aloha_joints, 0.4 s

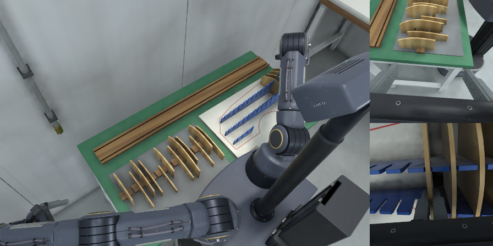R joints 33 44 -44 81 26 49 -72, 300 -631 83, -2 1 -100, -11 -99 -1, 6. L joints 55 49 8 48 10 109 -142, 395 510 211, -9 -76 -64, -99 11 0, 110. Torso joints 506. Base. Camera -22 465 1191, 37 -42 -83, -69 -72 5
[0.952, 0.853, 0.138, 0.835, 0.176, 1.905, -2.480, 1.00, 0.573, 0.769, -0.774, 1.412, 0.460, 0.850, -1.250, 0.05, 0.506, 0.000, 0.000, 0.000]

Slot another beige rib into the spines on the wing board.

[0.951, 0.853, 0.138, 0.835, 0.176, 1.905, -2.480, 1.00, 0.577, 0.778, -0.769, 1.411, 0.463, 0.842, -1.250, 0.00, 0.506, 0.000, 0.000, 0.000]
